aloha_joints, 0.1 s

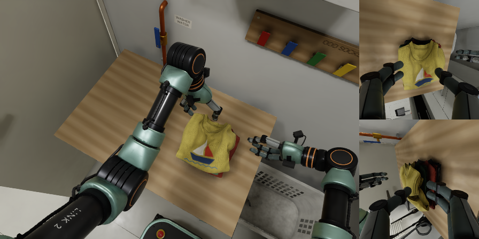R joints 35 -1 47 58 -86 84, 590 -34 919, 0 85 -53, 0 -53 -85, 30, tips 0 -24 146, 12 23 146, -12 23 147. L joints 33 -1 80 19 -111 97, 580 162 983, 2 -31 -95, 0 -95 31, 64, tips 0 41 145, 12 -40 147, -12 -40 146. Torso joints 811. Base. Camera 275 97 1608, 36 18 -91, 48 -88 2
[0.583, -0.011, 1.401, 0.324, -1.944, 1.701, 0.51, 0.000, 0.041, 0.145, 0.012, -0.040, 0.147, -0.012, -0.040, 0.146, 0.615, -0.010, 0.824, 1.009, -1.498, 1.458, 0.24, 0.000, -0.024, 0.146, 0.012, 0.023, 0.146, -0.012, 0.023, 0.147, 0.811, 0.000, 0.000, 0.000]

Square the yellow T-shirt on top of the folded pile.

[0.580, 0.026, 1.383, 0.395, -1.925, 1.703, 0.52, 0.000, 0.041, 0.145, 0.012, -0.042, 0.147, -0.012, -0.041, 0.146, 0.615, -0.011, 0.825, 1.008, -1.498, 1.459, 0.24, 0.000, -0.024, 0.146, 0.012, 0.023, 0.146, -0.012, 0.023, 0.147, 0.811, 0.000, 0.000, 0.000]
